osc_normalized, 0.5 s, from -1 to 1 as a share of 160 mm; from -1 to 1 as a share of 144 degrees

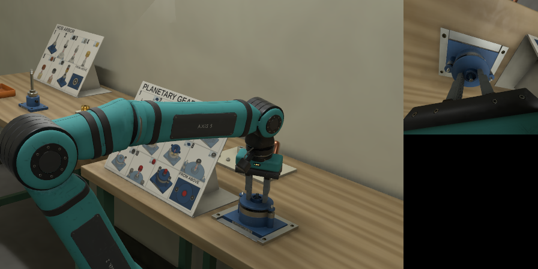R 200 -267 81, 12 -7 -99, 51 86 0, 32. Base. Camera -1027 165 696, 92 -21 -33, -20 -98 5

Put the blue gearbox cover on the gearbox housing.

[0.003, -0.002, -0.028, 0.000, 0.000, 0.000, 0.24, 0.000, 0.000, 0.000]
